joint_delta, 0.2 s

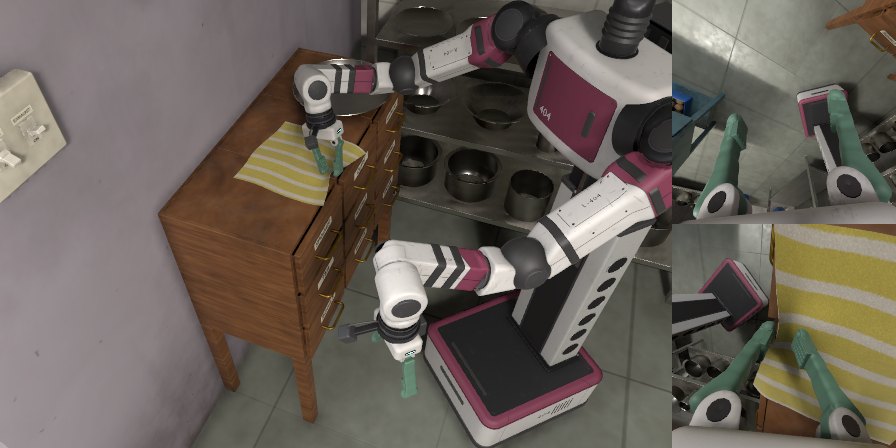R joints 32 41 66 -127 107 -41, 465 -320 916, -5 25 -97, 61 -76 -23, 23. L joints 52 6 62 11 -112 13, 561 212 936, 0 0 -100, 0 -100 0, 100. Torso joints 797. Camera 813 620 1818, -24 -63 -74, -92 38 -3

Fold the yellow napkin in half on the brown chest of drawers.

R529499416513507461490 L502500494500503500500
